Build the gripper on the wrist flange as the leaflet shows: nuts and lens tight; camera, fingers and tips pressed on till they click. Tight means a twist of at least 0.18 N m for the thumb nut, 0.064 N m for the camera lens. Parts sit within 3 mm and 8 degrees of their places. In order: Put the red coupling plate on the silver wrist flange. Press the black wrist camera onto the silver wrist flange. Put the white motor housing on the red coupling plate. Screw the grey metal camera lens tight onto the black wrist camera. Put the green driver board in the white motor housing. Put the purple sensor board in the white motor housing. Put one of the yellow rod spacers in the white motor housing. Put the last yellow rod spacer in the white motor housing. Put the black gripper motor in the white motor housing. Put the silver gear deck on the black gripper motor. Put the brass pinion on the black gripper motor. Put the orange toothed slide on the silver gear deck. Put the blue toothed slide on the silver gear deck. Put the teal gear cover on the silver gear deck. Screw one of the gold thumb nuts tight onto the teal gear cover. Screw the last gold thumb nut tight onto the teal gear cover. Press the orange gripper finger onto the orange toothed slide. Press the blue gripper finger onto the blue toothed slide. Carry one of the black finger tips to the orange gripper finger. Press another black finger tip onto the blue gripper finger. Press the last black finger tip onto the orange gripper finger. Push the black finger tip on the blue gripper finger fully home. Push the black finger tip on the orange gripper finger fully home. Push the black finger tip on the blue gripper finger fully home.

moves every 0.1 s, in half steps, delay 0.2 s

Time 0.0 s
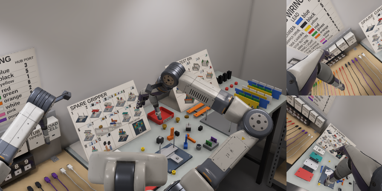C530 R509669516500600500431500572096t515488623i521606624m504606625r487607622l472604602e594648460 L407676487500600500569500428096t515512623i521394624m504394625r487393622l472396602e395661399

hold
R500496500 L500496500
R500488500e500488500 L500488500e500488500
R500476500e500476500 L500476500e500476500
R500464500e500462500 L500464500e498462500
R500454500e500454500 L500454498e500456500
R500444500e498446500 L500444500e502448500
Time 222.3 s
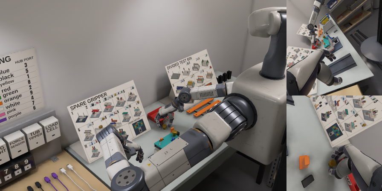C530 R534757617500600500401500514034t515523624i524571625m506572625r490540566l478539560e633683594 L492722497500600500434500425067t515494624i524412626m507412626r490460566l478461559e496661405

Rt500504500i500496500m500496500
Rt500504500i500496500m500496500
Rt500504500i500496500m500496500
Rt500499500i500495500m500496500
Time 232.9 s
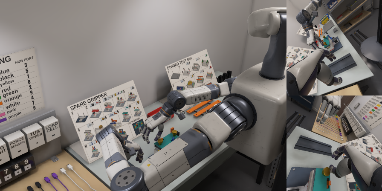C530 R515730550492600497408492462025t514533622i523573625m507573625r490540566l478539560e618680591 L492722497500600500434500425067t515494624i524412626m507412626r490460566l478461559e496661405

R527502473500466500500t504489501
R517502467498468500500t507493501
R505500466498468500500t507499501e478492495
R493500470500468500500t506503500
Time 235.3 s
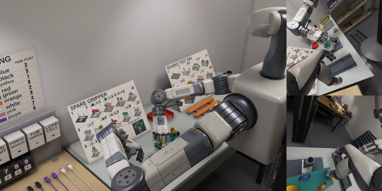C530 R527731541501600492512492401043t524515625i523573625m507573625r490540566l478539560e598674583 L492722498500600500434500425067t515494624i524412626m507412626r490460566l478461559e496661405

R481502525502466500500t488497501
R493504534502466500500t489491501e465472479
R507504538502466500500t493487501e472468489
R519504537502466500500t497485502e482474497
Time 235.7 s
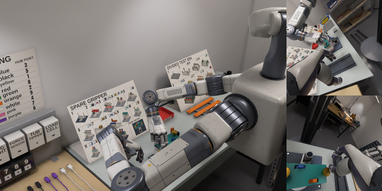C530 R523731541503600492534491406025t516533623i523573625m507573625r490540566l478539560e588671577 L492722497500600500434500425067t515494624i524412626m507412626r490460566l478461559e496661405

R527502527502468500500t502488502
R533502517500468498500t506492501
R534500507500468498500t509499501
R532500497500468498500t509504500
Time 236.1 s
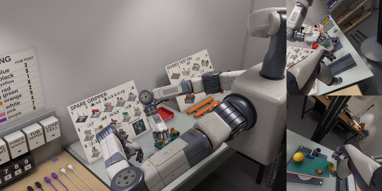C530 R526731547504600493554492416041t505516624i523573625m507573625r490540566l478539560e585667575 L492722497500600500434500425067t515494624i524412626m507412626r490460566l478461559e496661405

R527500485502468500500t508508500
R519500477502466500500t504511500
R505500472500466500500t500512500
R491500476500466500500t496510499
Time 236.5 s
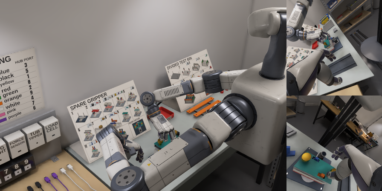C530 R532731548505600494570492429047t517511625i523573625m507573625r490540566l478539560e585666576 L492722498500600500434500425067t515494624i524412626m507412626r490460566l478461559e496661405

R477500481500466500500t493507499
R468502493500466500500t491501500
R466502507500466500500t490495501
R471502521502466500500t492490502
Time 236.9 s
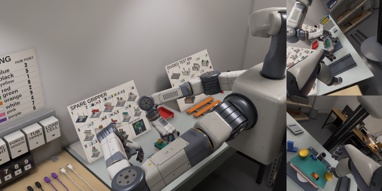C530 R532731544506600495584492446029t523529623i523573625m507573625r490540566l478539560e581666571 L492722498500600500434500425067t515494624i524412626m507412626r490460566l478461559e496661405

R481502535502468500500t495487502
R489502540502470500500t499489501
R489500530504480508500t502492501
R487500516505490516500t505496500
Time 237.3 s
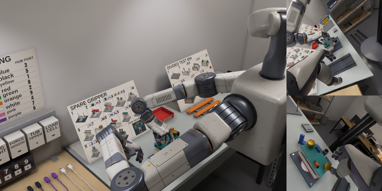C530 R526731546507600497594492466034t509524624i523573625m507573625r490540566l478539560e574663562 L492722497500600500434500425067t515494624i524412626m507412626r490460566l478461559e496661405

R490500504t504500500
Rt503503500
Rt502504500
R498500500
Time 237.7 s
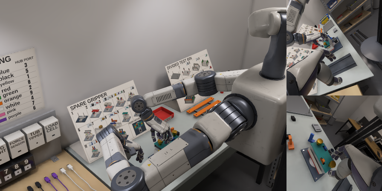C530 R524732550501600500597499474041t513516624i523573625m507573625r490540566l478539560e575662563 L492722497500600500434500425067t515494624i524412626m507412626r490460566l478461559e496661405

hold
hold
Rt500505500i500497500m500496500
hold
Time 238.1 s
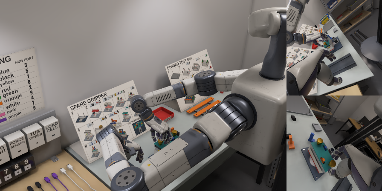C530 R524732550500600500597500474038t515520624i523573625m507573625r490540566l478539560e574662563 L492722497500600500434500425067t515494624i524412626m507412626r490460566l478461559e496661405

Rt500505500m500496500
Rt500504500i501497500m500496500
Rt500504500i501497500m500496500
Rt500504500i500497500m500496500
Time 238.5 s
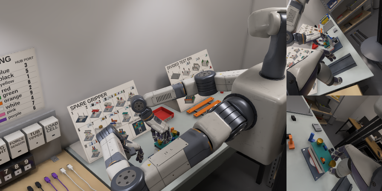C530 R524732550500600500597500474029t515525624i523570625m507569625r490540566l478539560e574662563 L492722497500600500434500425067t515494624i524412626m507412626r490460566l478461559e496661405

Rt500499500i500497501m500496501
Rt500499500i500497501m500496501
Ri500496500m500495500
Ri500494500m500499500
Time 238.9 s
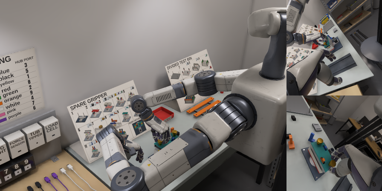C530 R524732550500600500597500474024t515526625i524566625m507564626r490540566l478539560e574662563 L492722497500600500434500425067t515494624i524412626m507412626r490460566l478461559e496661405

Ri500494500m500500499
Ri500495500
Rt501505499i499498499m500496499
Rt501511498i499496498m499493498r500500498l501500498
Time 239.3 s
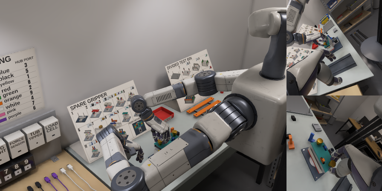C530 R524732550500600500597500474022t515525625i524561626m507563626r490540566l478539560e574662563 L492722497500600500434500425067t515494624i524412626m507412626r490460566l478461559e496661405

Rt501513497i499494498m499492498r500500497l501500497
Ri499494498
R500500500500524502500t501512497i499494498r500500497l501500497
R500502500500568502500m500493497r500500497
R500502500500608500500l500500498e546520560
R500502500500624500500r500500497l500500498
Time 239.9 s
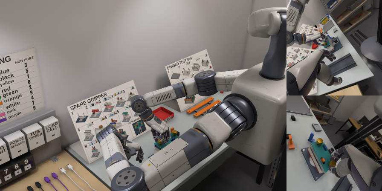C530 R524732550500600500596500470019t515528624i524561626m506561626r490540563l479539557e575662564 L492722497500600500434500425067t515494624i524412626m507412626r490460566l478461559e496661405

R498502500500626500500t501513497i498493498m500493497l500500498
R498502500500628502500t501515496m500492497r500501497l500501498e599534591
R498502502500630502500t502516495i498492497m500491496l500501498
R500502502500628502500
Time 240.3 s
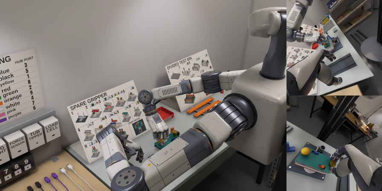C530 R524732550500600501551501414018t515528624i524561625m506561626r490540559l479539554e586667576 L492722497500600500434500425067t515494624i524412626m507412626r490460566l478461559e496661405

R500502502498624502500r500501499l500501498e606522563
R500502502498614502500t501516496
R500502502500608502500e577510537
R500502502500602500500r499501499l500501500
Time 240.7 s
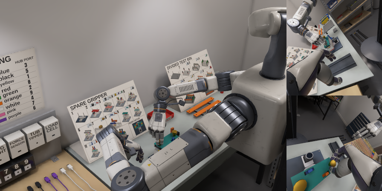C530 R524732550501600501470501404018t515528624i524561625m507561625r490541557l478541552e606672590 L492722497500600500434500425067t515494624i524412626m507412626r490460566l478461559e496661405

R500502502500596502500
R502502502500594502500
R502502502502598500500e527548481
R500502502502602500500
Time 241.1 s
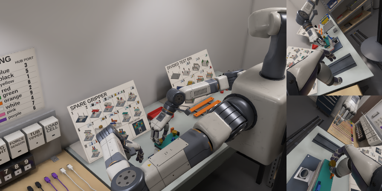C530 R523732550501600500417501444018t514528624i524561625m507561625r490542556l478542551e617674595 L492722497500600500434500425067t515494624i524412626m507412626r490460566l478461559e496661405

R500502502502610500500
R500502502502620500500
R502502502502626500500
R502502502502630500500e441556408
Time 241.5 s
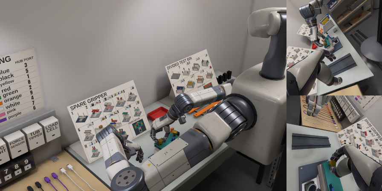C530 R523732550500600500400500507018t514528624i524561625m507562626r490542556l478542551e620684590 L492722497500600500434500425067t515494624i524412626m507412626r490460566l478461559e496661405

R502502502502630500500t504515496i499492498m499489496r500501499
R502502502502624498500
R504500500502586498500
R502500498502540498500t508516496
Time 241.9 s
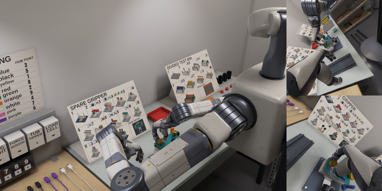C530 R523732550499600499437500578018t512528624i524560625m507562626r490542556l478542551e611695574 L492722497500600500434500425067t515494624i524412626m507412626r490460566l478461559e496661405

hold
Rt510516496i497491497m500493497
hold
Rt506509498i499495498m500496498
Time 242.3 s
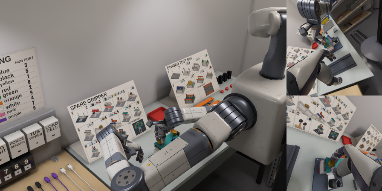C530 R524732551500600500471500596016t510529624i525561626m506559625r490543556l478542551e605698564 L492722498500600500434500425067t515494624i524412626m507412626r490460566l478461559e496661405

Rt500501500i500499500m500499500
Rt500498500i501502500m500502500
Rt500496500i500504500m500504500
Rt502491500i500511500m500511500r500499502l500499501
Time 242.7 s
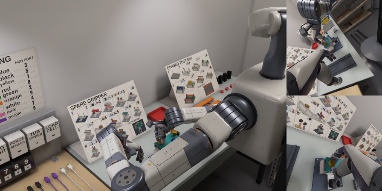C530 R524732551500600500471500596018t510528624i525562626m506560625r490543556l478542551e605698564 L492722498500600500434500425067t515494624i524412626m507412626r490460566l478461559e496661405

Rt503492500i499510500m500512500r500498504l501498503
Rt504497500i499506500r500499503l501498506
Rt503501500m500503500r500499506l500499504
R500500500500482500500t502502500l500500502e507494520
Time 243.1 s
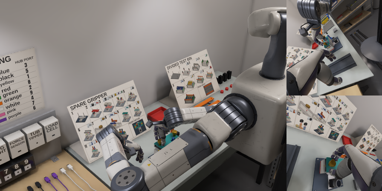C530 R524732550500600500471500596037t512520624i525572626m506571625r490541559l478540553e604698564 L492722497500600500434500425067t515494624i524412626m507412626r490460566l478461559e496661405

R498500500500446500500m500499500r500500504l500500502
R498500502500414500500m500499500r500500502
R500500502498398500500r500500502e561468586
R502500500498392500500l501500501
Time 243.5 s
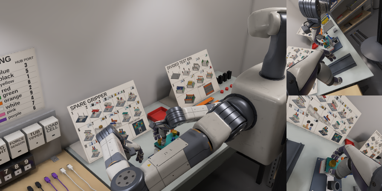C530 R523732550500600501452500588036t514522624i524572626m506572625r490541564l478540557e606697567 L492722497500600500434500425067t515494624i524412626m507412626r490460566l478461559e496661405

R502500498498392500500l501500501
R500500498498392500500r500499501e546446574
R500498498498392502500l500500501
R500500500498394500500l500499501
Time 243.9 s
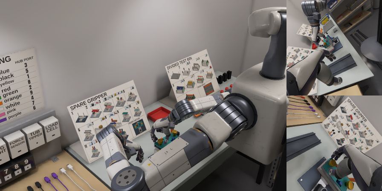C530 R524732550501600501407501537035t514522624i524572626m506571625r490541565l479540558e617691582 L492722497500600500434500425067t515494624i524412626m507412626r490460566l478461559e496661405

R500500500498398500500
R500498500498400500500
R500498500496404502500e469438525
R498498500496410502500
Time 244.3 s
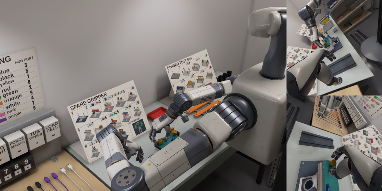C530 R524732550501600501405501470035t514522624i524572626m506571625r490540566l478539560e620679593 L492722497500600500434500425067t515494624i524412626m507412626r490460566l478461559e496661405

R496498500498438502500
R498500500
R500502500498492500500
hold
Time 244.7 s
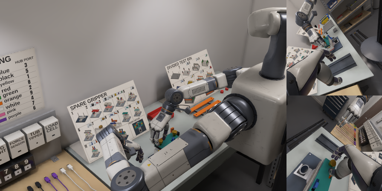C530 R523732550500600501431500428035t514522624i524572626m506571625r490540566l478539560e615670596 L492722497500600500434500425067t515494624i524412626m507412626r490460566l478461559e496661405

hold
R500500498
hold
hold
hold
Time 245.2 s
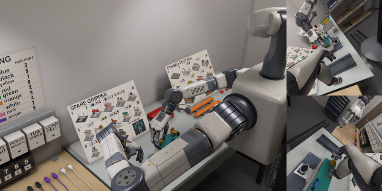C530 R524732550500600500432500427035t514522624i524572626m506571625r490540566l478539560e614671596 L492722497500600500434500425067t515494624i524412626m507412626r490460566l478461559e496661405

Rt501504500i500494499m500495500
R500500498
Rt501504500i500494500m500495500
Rt500504500i500496500m500495500
Ri500496500m500495500
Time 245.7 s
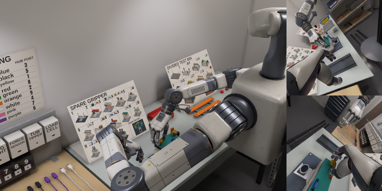C530 R524732550500600500432500427029t515524624i524568625m506568625r490540566l478539560e614671596 L492722497500600500434500425067t515494624i524412626m507412626r490460566l478461559e496661405

R500500500500502500500t500499500i500495500m500495500
R500500500500510500500i500495500m500495500
R500500500500522500500i500495500m500500499
R500500500500530500500i500495500m500501499
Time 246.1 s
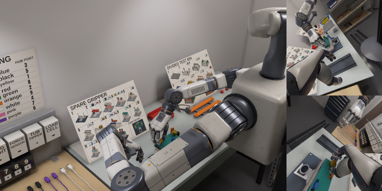C530 R524732550500600500431500427022t515526624i524563625m506563626r490540566l478539560e614671596 L492722497500600500434500425067t515494624i524412626m507412626r490460566l478461559e496661405

R502500502500532500500t501508499i499497499m500495498
R502500502500530500500t502521494i498492496m499488496r500501498l501501498
R500502502500530500500t503527492i497488495m499485495r500500497
R500500502502530500500t503527490i497486494m499484493l501501497e508502502
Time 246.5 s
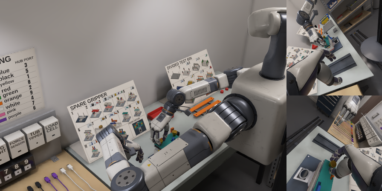C530 R524732549500600500420500439021t515525624i524559626m507563625r490540566l478539560e616671596 L492722497500600500434500425067t515494624i524412626m507412626r490460566l478461559e496661405

R498500502502530500500t504525491i497488495r500500497
R498500504500530500500t505528489i497487495m499483492r500500497l500500498
R498500504500532500500t506531487i497486494m498481491r500500497l500500498
R500500504500532500500t507533486i497485494m498480490r500500497l500500498
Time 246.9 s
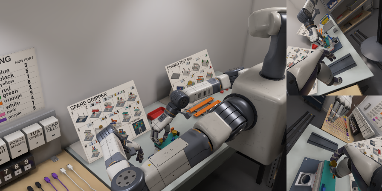C530 R524732549500600500410500456017t513528624i524558625m507562626r490540563l479540557e618672597 L492722497500600500434500425067t515494624i524412626m507412626r490460566l478461559e496661405

R498500504502532500500l500501498
R498500504500532500500r500501497l500501498
R498500504500532500500
R498500504500532500500i497484493r500501498l500501498
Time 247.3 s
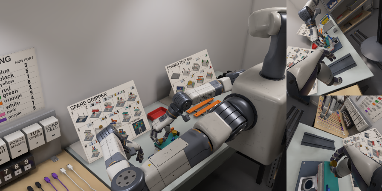C530 R524732549500600500403500475016t512529623i524558625m502561625r490540560l479540554e619675595 L492722497500600500434500425067t515494624i524412626m507412626r490460566l478461559e496661405

R498500504502530500500
R500500504502520500500
Rt510532486r500501499l500500499
hold
